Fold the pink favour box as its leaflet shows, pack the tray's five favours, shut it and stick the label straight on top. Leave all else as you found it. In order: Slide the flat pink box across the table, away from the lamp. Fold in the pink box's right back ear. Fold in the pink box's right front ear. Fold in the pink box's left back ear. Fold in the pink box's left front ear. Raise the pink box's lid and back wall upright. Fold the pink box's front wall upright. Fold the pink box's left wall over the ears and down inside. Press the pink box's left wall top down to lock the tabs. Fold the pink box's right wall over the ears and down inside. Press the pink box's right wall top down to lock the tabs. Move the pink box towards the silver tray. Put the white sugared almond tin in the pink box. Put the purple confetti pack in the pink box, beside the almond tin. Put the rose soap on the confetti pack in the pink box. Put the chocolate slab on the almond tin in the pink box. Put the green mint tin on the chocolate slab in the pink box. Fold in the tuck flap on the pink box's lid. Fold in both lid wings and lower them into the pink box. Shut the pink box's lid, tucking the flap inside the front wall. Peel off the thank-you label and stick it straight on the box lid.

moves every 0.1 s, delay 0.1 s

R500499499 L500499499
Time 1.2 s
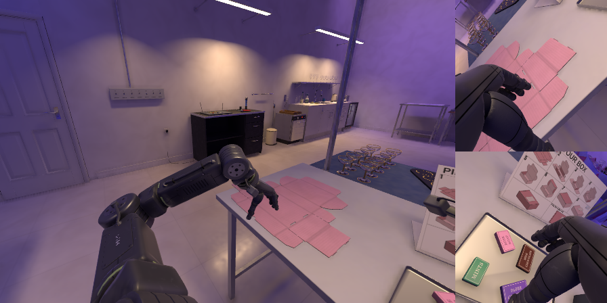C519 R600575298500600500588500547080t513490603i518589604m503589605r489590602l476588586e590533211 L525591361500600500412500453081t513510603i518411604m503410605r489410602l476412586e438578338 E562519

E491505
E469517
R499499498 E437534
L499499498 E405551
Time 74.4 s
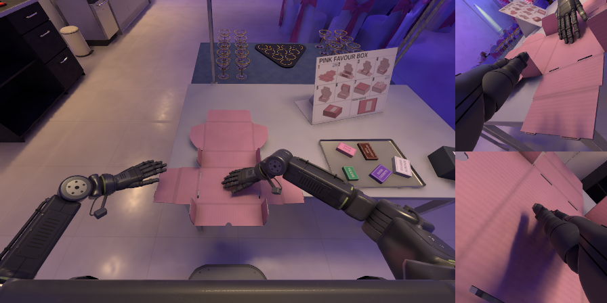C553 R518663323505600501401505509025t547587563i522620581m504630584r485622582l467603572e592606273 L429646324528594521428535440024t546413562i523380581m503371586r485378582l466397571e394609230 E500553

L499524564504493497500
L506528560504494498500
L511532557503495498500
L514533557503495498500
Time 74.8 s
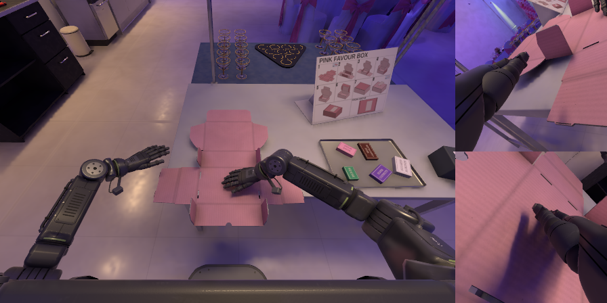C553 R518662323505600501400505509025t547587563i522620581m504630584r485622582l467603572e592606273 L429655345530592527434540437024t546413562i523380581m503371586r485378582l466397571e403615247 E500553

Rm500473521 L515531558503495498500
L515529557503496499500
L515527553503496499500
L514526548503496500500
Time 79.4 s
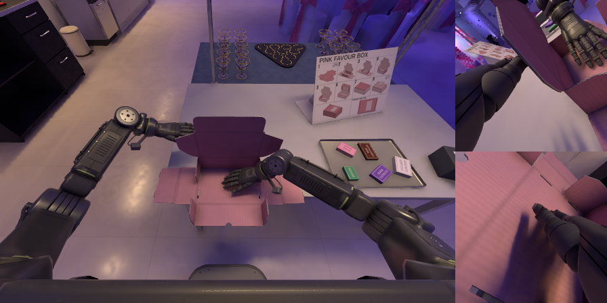C553 R517663323501600498400501509025t547587563i522620581m504629585r485622582l467603572e591607273 L457633353531595505406531483026t549414562i523380581m503371586r485378582l466397571e406601278 E500553

R503513498492501502500 Lt502501499
R503511498 L500500499t502500499
Lt501500500
Lt499499500
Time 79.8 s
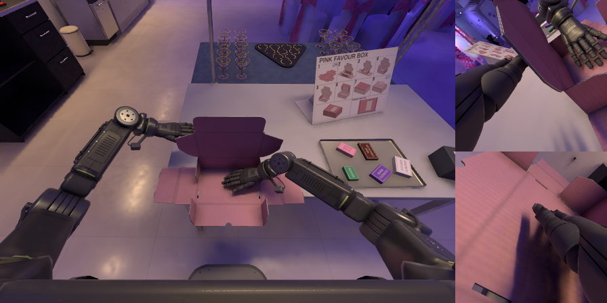C553 R517665323493599491401494510025t547587563i522620581m505629585r486622581l467603572e591608272 L457633353531595505406531483026t549414562i523380581m503371586r485378582l466397571e406601278 E500553

Rm499473520r499499501 Lt499500500
Lt498500500
Rm498473520
Lt498500500
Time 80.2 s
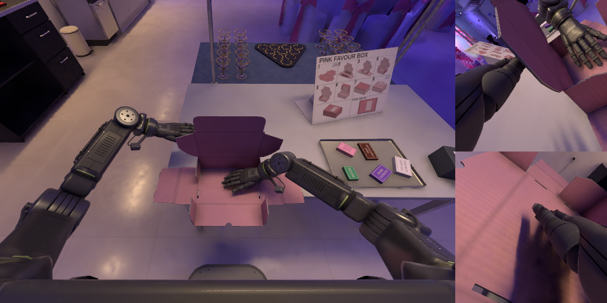C553 R517665323493599491401494510025t547587563i522620581m505629585r486622581l467603572e591608272 L457633353531595505406531483025t547413562i523380581m503371586r485378582l466397571e406601278 E500553

Rr499499502 Lt502501500
Rm498473520 L500502504500498500500
L499504510500495500500t498499500e499495503
Rm497473520r499497503 L497507514500492500500t495498500e498494504
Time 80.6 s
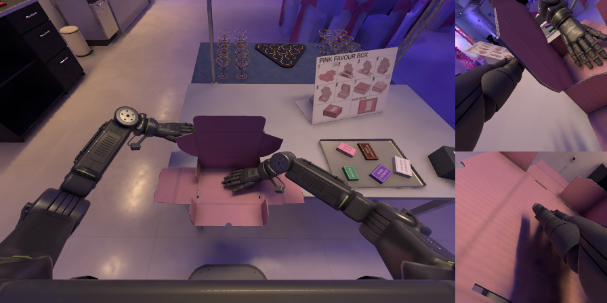C553 R517665323493599491401494510025t547587563i522620581m505629585r485622582l467603572e591608272 L457634354531595505407531482025t547413562i523380581m503371586r485378582l466397571e407601278 E500553

Rr499496504 L496508516500490500500t499499501
Rr499497503 L496507512500492500500
Rr499500500 L498504507t503501500
Rr499499500
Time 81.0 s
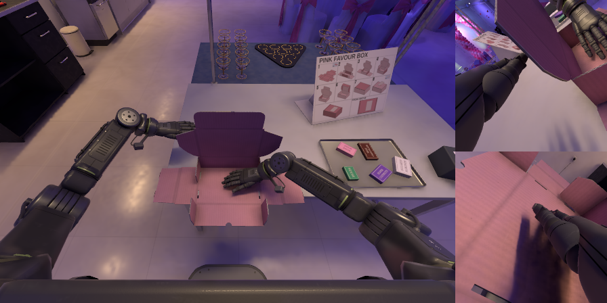C553 R517664323493599492401494509025t547587563i522620581m504629586r485622582l467603572e591608272 L456636358530595507409531473024t546412563i523380581m503371586r485378582l466397571e407600279 E500553

Rm497474520r499499500
Rr499499501
hold
Rm497474520 L497500500501499501500
L487499501
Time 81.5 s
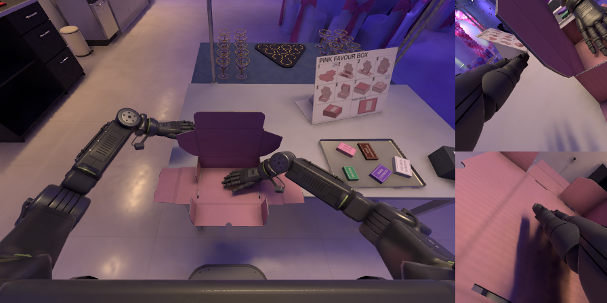C553 R517664323493599492401494509025t547587563i522620581m504629585r485622581l467603572e591608272 L456636359530595508409531473025t546413562i523380581m503371586r485378582l466397571e407600279 E500553

L475499501
L464500500
L457501498500499500500
L450502499e484486497
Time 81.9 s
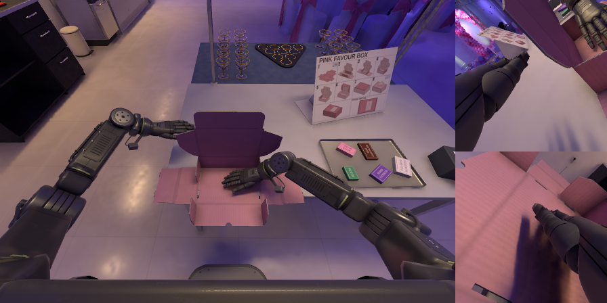C553 R517664323493599492401494509025t547587563i522620581m504629585r485622581l467603572e591608272 L447636359530595509409531472025t547413562i523380581m503371586r485378582l466397571e403598278 E500553

Rr500498502 L449503493500497500500e479486491
L459506472501491500500e465494463
Rm496473519 L472510448501485499500e456503432
L482510430501481499500e452499412
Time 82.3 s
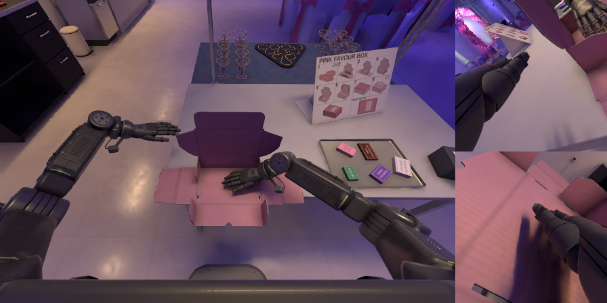C553 R517665323493599492401494509025t547587563i522620581m504629586r485622582l467603572e591608272 L432638354529595511411531467025t547413562i523380581m503371586r485378582l466397571e393597267 E500553

Rm496474519 L487508423501480498500e454485409
L492507420500481498500
L499508419500484498500
L509509419500488498500
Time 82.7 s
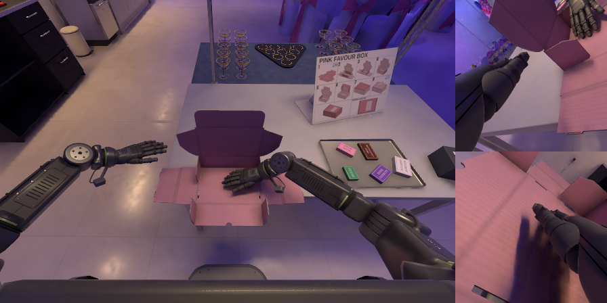C553 R517664323493599492401494509024t547587563i522620581m503628586r485621582l467603572e591608273 L427641333527594519420533450025t547413562i523380581m503371586r485378582l466397571e382592245 E500553

Rr501499502 L517511419500492498500
L523512419500495498500
L525512420500497498500
Rm497475519r501498502 L526511421500497499500e514491435
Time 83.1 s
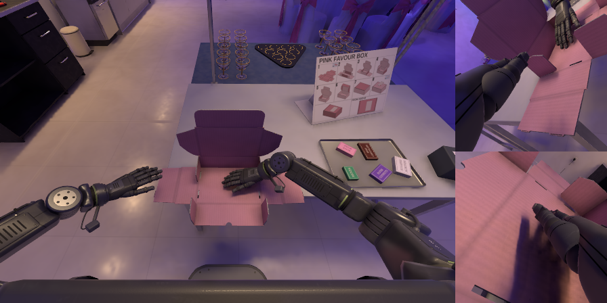C553 R517664323493599492401494509024t547587563i522620581m503628586r485622582l467603572e591608273 L430644307527594523427535441025t547413562i523380581m503371586r485378582l466397571e376580223 E500553

Rr501497503 L526510423500497499500e521493433
Rr501498502 L527510426500497499500e534500426
Rm497475519r501500500 L528511433501498499500e562519413
Rr501499501 L535520448501498498500e573533424
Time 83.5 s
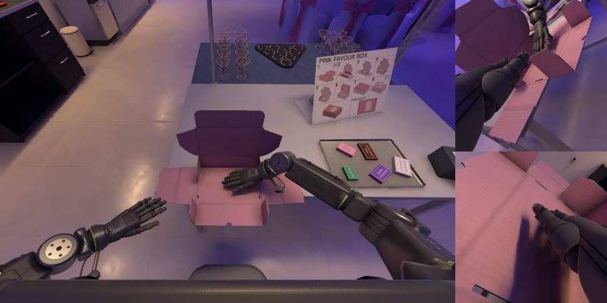C553 R517665323493599492401494509025t547587563i522620581m504629586r485621582l467603572e591608273 L439648282527593524430537439025t547413562i523380581m503371586r485378582l466397571e382578201 E500553

L543530465502497498500e569538448
L551539481502497497500e553539476
Rr500499501 L555542491502497497500e541538494
Rm498475519 L556542496502497496500e539538501
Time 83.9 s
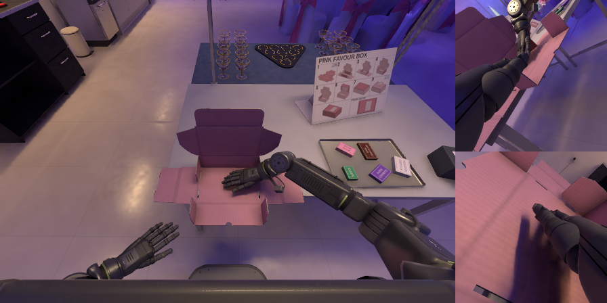C553 R517664324493599492401494509025t547587563i522620581m503629586r485622582l467603572e590608273 L453658267529591528433540437025t547413562i523380581m503371586r485378582l466397571e407592181 E500553

L555541499502498497500
L551540501502498497500
L545538504
L538533510
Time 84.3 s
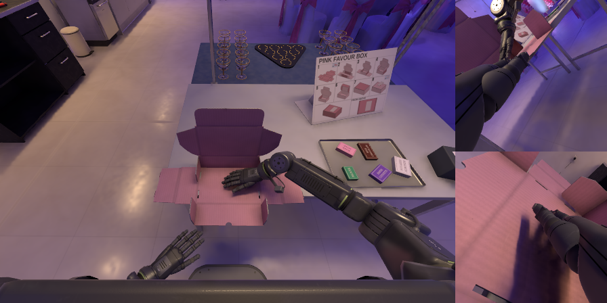C553 R517665323493599492401494509025t547587563i522620581m503629585r485622582l467603572e590608273 L469670267531590531436544437025t547413562i523380581m503371586r485378582l466397571e417602182 E500553

L532525517
L528513525
L525501529
L518488524
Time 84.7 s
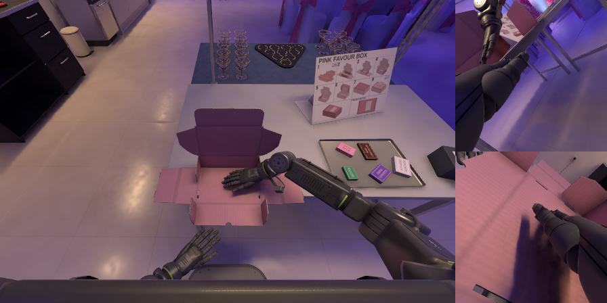C553 R517665323493599492401494509025t547587563i522620581m503629585r485622582l467603572e590608273 L480680271532589532437545437025t547413562i523380581m503371586r485378582l466397571e426611187 E500553

Rm498475519 L511478515499500501500
L505472508498500502500l500500501
L501470506497500504500
L499469508496500505500e519497490
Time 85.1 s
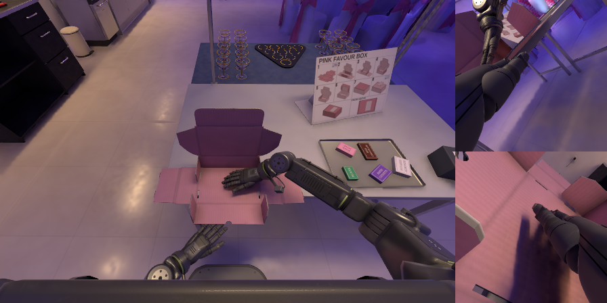C553 R517665323493599492401494509025t547587563i522620581m503629585r485622582l467603572e590608273 L485673277531590531436543436025t547413562i523380581m503371586r486380583l466397571e432613188 E500553

L497469510495500505500l500502501e514500495
L497470514495500506500l500499498e510504502
L497472516494500506500e509507507
L497476517495500506500r499497496l499497497e507509511
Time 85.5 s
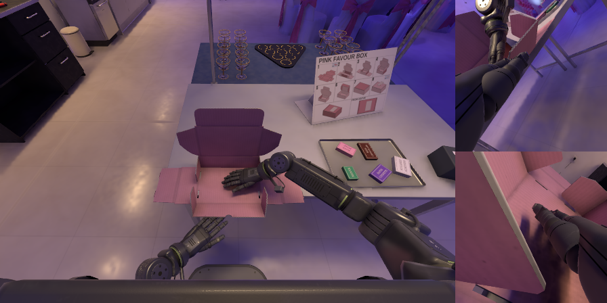C553 R517664323493599492401494509025t547587563i522620581m503629585r485622582l467603572e590608273 L484664280525594525434535434025t547413562i523380581m503371586r486381585l467401575e436614188 E500553

L497480516495500506500r498496496l499497496e506510513
L498483514496500505500r498495495l498496496e503511514
Rm499475519 L499486513497499504500r497495494l498496495e501510514
Rr500498502 L500489513497499503500r497497495l498496496e499510514
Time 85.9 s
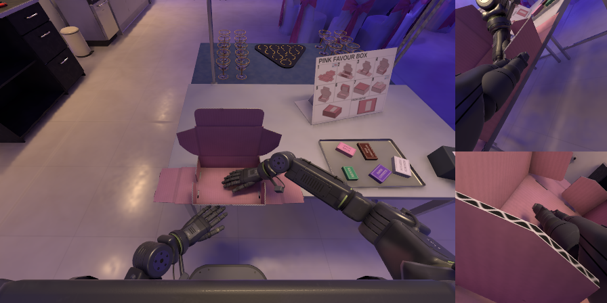C553 R517665323493599492401494509025t547587563i522620581m503629585r485622582l467603572e590608273 L483658284519596518432526432025t547413562i523380581m503371586r487380584l468398573e438617192 E500553

L501492511498500503500r497496495l498496495e498508514
L501495509498500502500r496496494e498506511
Lr497495493l498498497
L500498503r497496494
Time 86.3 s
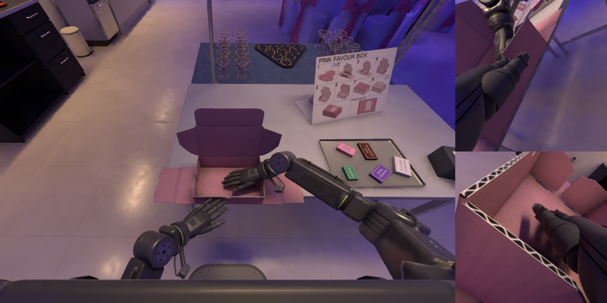C553 R517665323493599492401494509025t547587563i522620581m504629586r485621582l467603572e590608273 L483655287516597516431522431025t547413562i523380581m503371586r486379583l467395570e437619196 E500553

Lr497496494
Rm498476519 Lr496496493l499500499
Ll499500500
R503510498 Lr496496493l499501500
R503511497497502497500 Lr496496493l501500500
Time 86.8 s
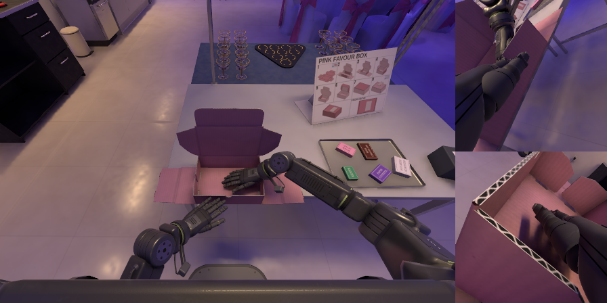C553 R517665323493599492401494509025t547587563i522620581m504629585r485622582l467603572e590608273 L483655287515598516431522431025t547413562i523380581m503371586r486379583l466396571e437620196 E500553

R503512496497503497500 Lr496496492
Lr496496492l501500501
Rm499475520 Lr496495491
Lr496495490l500501501
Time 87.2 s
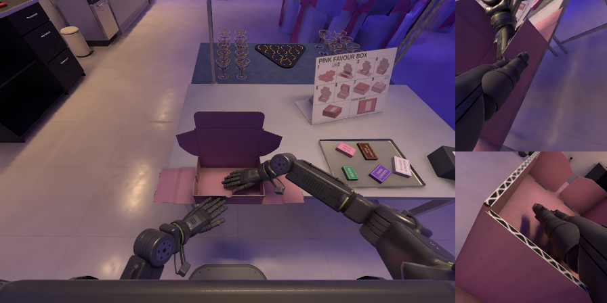C553 R517665323491599492401492512025t547587563i522620581m503630585r485622581l467603572e591608272 L483655287515598516431522431025t547413562i523380581m503371586r486378582l467396571e437620196 E500553

Lr495494489
Rm499475520r501498503 Lr495495489
Rm499474520 Lr495495489
Lr496495488
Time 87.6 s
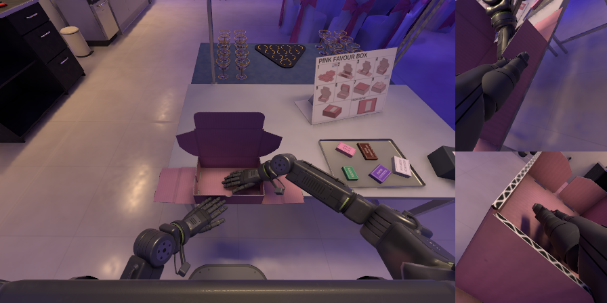C553 R517665323491599492401492512025t547587563i522620581m503630585r485622581l467603572e591608272 L483655287515598516431522431025t547413562i523380581m503371586r485376578l467397572e437619196 E500553

R502510499498500495500 L501501501r496497493
Rm499475519r500497503 L501502498501500499500r496498496e493498497
L501504496502500498500r497498498e487495495
Rm499475519 L500506493503500497500r497499499e482493494
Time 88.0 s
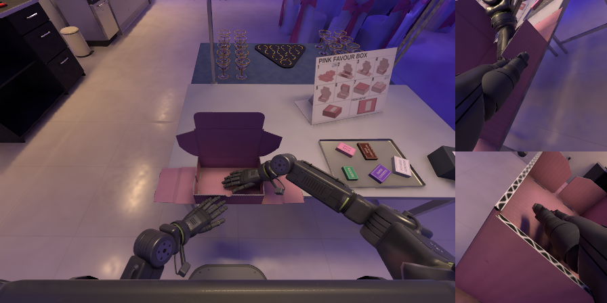C553 R517665323491599492401492512025t547587563i522620581m504629585r486622582l467603572e591608272 L483655287516597516431523431025t547413562i523380581m503371586r484375573l467397572e435619195 E500553

Rm499474519 L500506493502500497500r498499501e483493495
Lr498500502
L500503498500500499500r499501503
Rm498475519 Lr502503506
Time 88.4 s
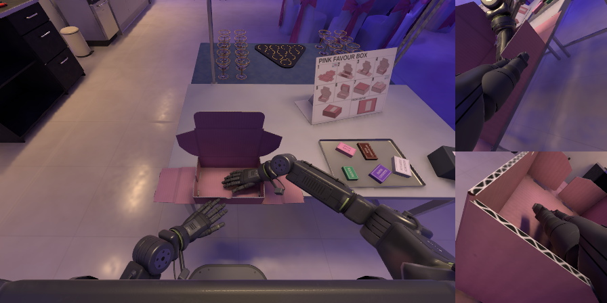C553 R517665323491599492401492512025t547587563i522620581m504629586r486621582l467603572e591608272 L483657285518596519432526432025t547413562i523380581m503371586r482373574l467397572e431617194 E500553

R504510498 Lr503504506
Lr503504506
Rr499498502
Rm498475519
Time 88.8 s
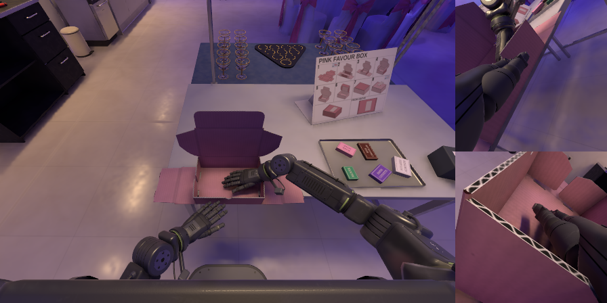C553 R517665323491599492401492512025t547587563i522620581m504629586r485622582l467603572e591608272 L483657284519596519432526432025t547413562i523380581m503371586r485377581l467397572e431617194 E500553

L501500501
L501501502
hold
hold
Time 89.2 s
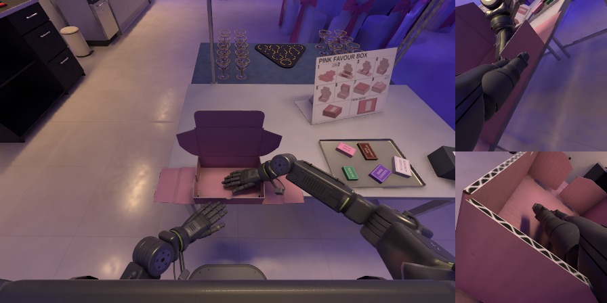C553 R517665323491599492401492512025t547587563i522620581m504629586r485622582l467603572e591608272 L483657285518596519432526432025t547413562i523380581m503371586r485378582l467397572e431617194 E500553

L500500501
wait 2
L500498503499500501500
Rr500499502 L500496506
L499495509498500502500
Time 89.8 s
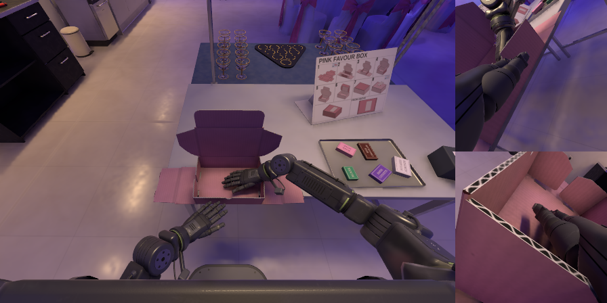C553 R517665323491599492401492512025t547587563i522620581m503629586r485622582l467603572e591608272 L483657285518597519432526432025t547413562i523380581m503371586r485378582l467397572e431617194 E500553

L499495509497500503500
R503511499497500496500r500496504 L499496507
R503511499497500497500m499475519r500495505 L500498505
Rr500496504 Lr497499498
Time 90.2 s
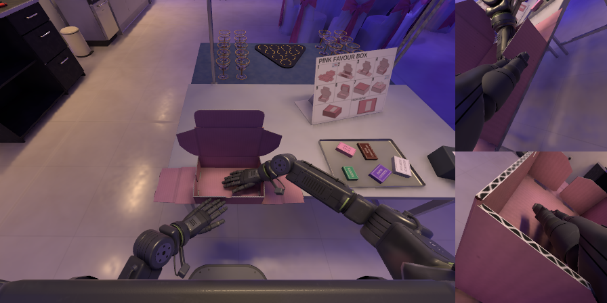C553 R517665323491599492401492512025t547587563i522620581m503629586r485622582l467603572e591609272 L483656287516597516431522431025t547413562i523380581m503371586r487379583l467397572e433619197 E500553

Rr500499501
L500503500501500499500
Rr501499501 L501505496502500498500r496499498l499499499
R503511500 L501507493503500497500r496498498
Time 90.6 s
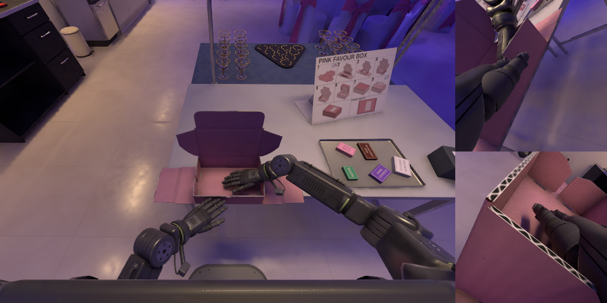C553 R517665323490599492401491512025t547587563i522620581m503629586r485622582l467603572e591609271 L483656287516597517431523432025t547413562i523380581m503371586r486379582l467397572e432619197 E500553

L501507492503499497500r498499499
Lr501500501
L500503498r502501501
hold
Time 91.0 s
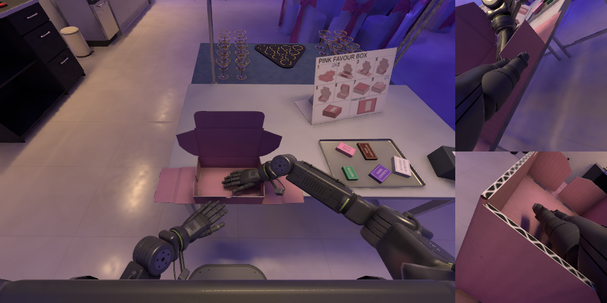C553 R517665323490599493401491513025t547587563i522620581m504629586r485622582l467603572e591609272 L483657285519596520432527432025t547413562i523380581m503371586r483378581l466396571e431617194 E500553

hold
hold
Rm499476519
hold
L501501502
hold
Rr500498502
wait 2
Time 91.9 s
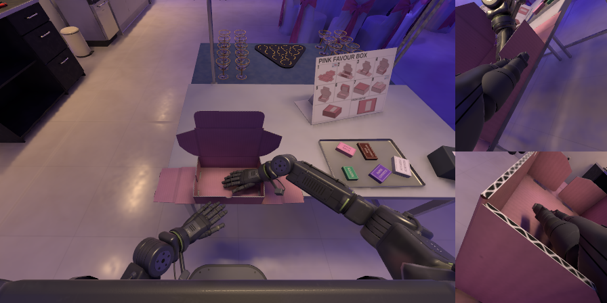C553 R517665323490599493401491513025t547587563i522620581m504629586r485622582l467603572e591609272 L483658285519596520432527432025t547413562i523380581m503371586r485379582l466396571e430617194 E500553

L491502493500501499500
Rm499475518r499499502 L480503484501501498500
L462504475502499496500
L449505471504496495500
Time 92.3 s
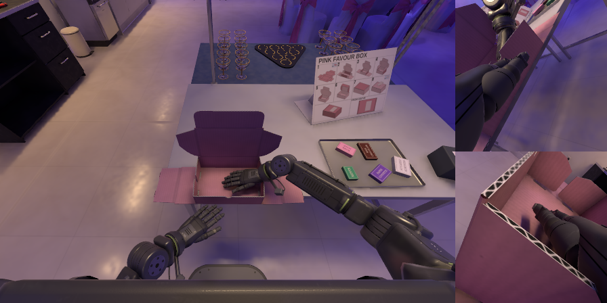C553 R517665323490599493401491513025t547587563i522620581m504629586r485622582l467603572e591609271 L479658281520596521432529432025t547413562i523380581m503371586r485379582l466396571e426615192 E500553

Rr500496504 L439507473505494495500
Rm499475519r500498501 L433510478505492495500
Rr500496503 L430515489504491496500
Rr500499501 L427520499504489497500
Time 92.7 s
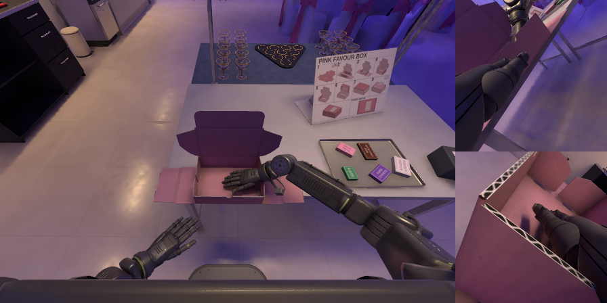C553 R517665323490599493401491513024t547587563i522620581m504628586r485621582l467603572e591609272 L458661272525593528440538430025t547413562i523380581m503371586r485379582l466396571e395592193 E500553

Rr500498502 L428523508503489498500
L432525513503489499500
Rr500499501 L446531517503491499500
Rr500498502 L461535522503492499500
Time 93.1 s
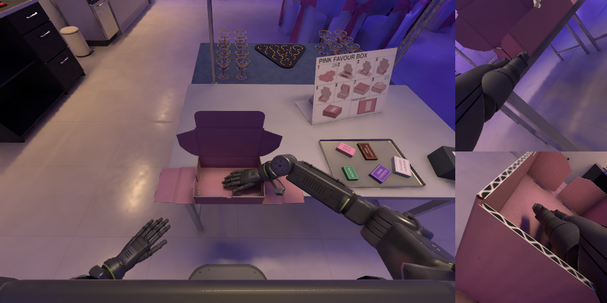C553 R517665323490599493401491513024t547587563i522620581m504628586r485621582l467603572e591609271 L436669275524591534450542424025t547413562i523380581m503371586r485379582l466396571e380582211 E500553

R504511499 L478531530
Rr500498502 L490522536501496500500
Rm498476519 L499511541
L502503542500499501500
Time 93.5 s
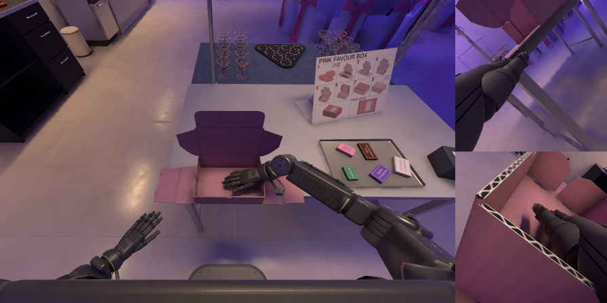C553 R517665323490599493401491513024t547587563i522620581m504628586r485621582l467603572e591609271 L430678286524590537454544423025t547413562i523380581m503371586r485379582l466396571e382590217 E500553

Rr500498503 L501490537500503501500
L498478531499508501500
Rr500499502 L495467526498514501500
Rr500499501 L494462525498520502500r500501501
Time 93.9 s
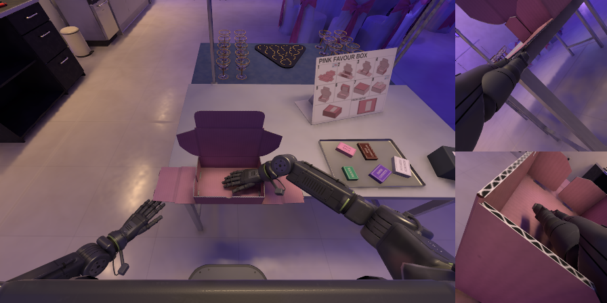C553 R517665323490599493401491512025t547587563i522620581m504629586r485622582l467603572e591609271 L430672296525590535448543426025t547413562i523380581m503372586r485379582l466396571e379587226 E500553

L493460526498523502500m500499499r500499500
Rm499476518 L493461528498525502500
L497463531498526502500
L503465532497527503500
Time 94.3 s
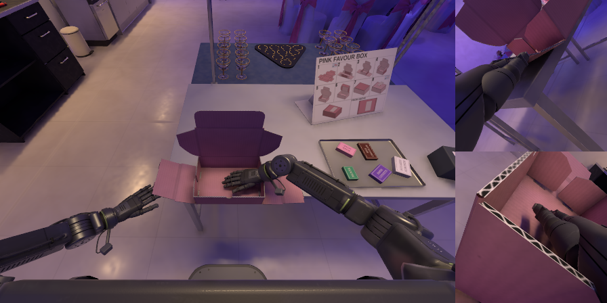C553 R517665323490599493401491513025t547587563i522620581m504629586r485622582l467603572e591609271 L429659305532591526429541443025t547413562i523381583m503371585r485378581l466396571e373574240 E500553

L509466534497528503500i500498498r500499499
L513467534497529504500
L518470531497530504500i500498498m501500500
Rm498477518 L522472527498530505500
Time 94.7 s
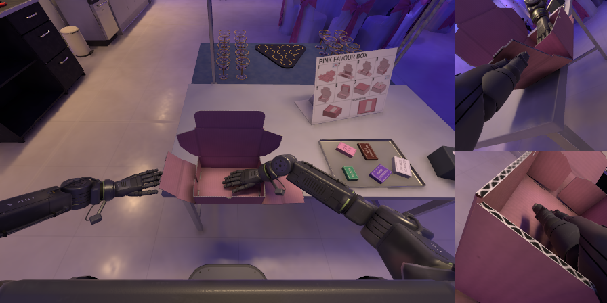C553 R517665323490599493401491513024t547587563i522620581m504628586r485621582l467603572e592609271 L432650314535592515415538464025t547413562i522380581m503372587r485377581l466396571e374572248 E500553

L527475520498526505500m500500499
L531478514498519504500i500501501m500500499
L531482508499511503500m500499498
L530486505499506502500
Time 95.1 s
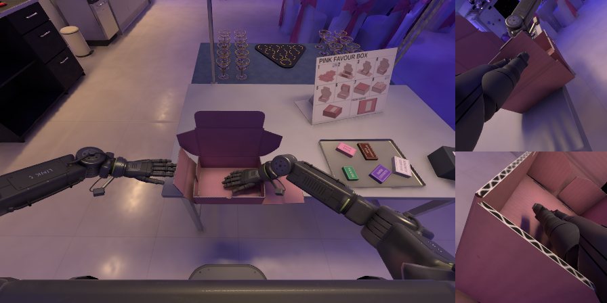C553 R517665323490599493401491513025t547587563i522620581m504629586r485622582l467603572e592609271 L442641320533594503406533490024t547413562i522380581m504374588r485377580l466396571e378574260 E500553

L528490504500504502500
Rm498477518r499500501 L527494504500504501500
L520497504
Lm500498498
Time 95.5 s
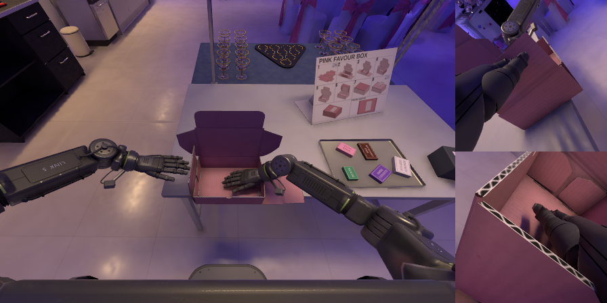C553 R517665323490599493401491512025t547587563i522620581m504629586r485622582l467603572e591609271 L450639322531595501405531494024t547413562i522380582m504373587r485377580l466396571e380575264 E500553

Rr499500500
Rr500499501
Rr499500500 Lm500498498
Rr500499500
hold
Rr500500499 Lm499498498
